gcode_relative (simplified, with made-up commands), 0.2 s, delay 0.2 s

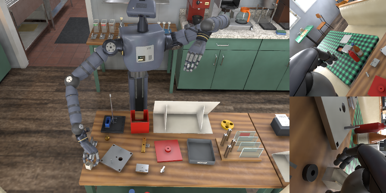R 585 -459 807, 49 -29 -82, 51 86 0, 52, tips 15 13 124, 24 80 125, 6 80 125, -10 40 66, -21 39 60. L 490 152 1357, 12 -12 -98, -70 69 -17, 96, tips 15 12 123, 21 -106 124, 4 -106 125, -13 -107 122, -28 -104 102. Base. Camera 1408 -333 2000, -73 19 -65, 24 97 1

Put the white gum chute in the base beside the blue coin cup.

T1 G91 G1 X0.4 Y0.1 Z0.1 A0.0 B0.0 C0.0 S40.9
T1 M100 (thumb) 0.1 1.3 0.0
T1 M100 (index) 0.0 -1.5 0.0
T1 M100 (middle) 0.0 -2.0 0.0
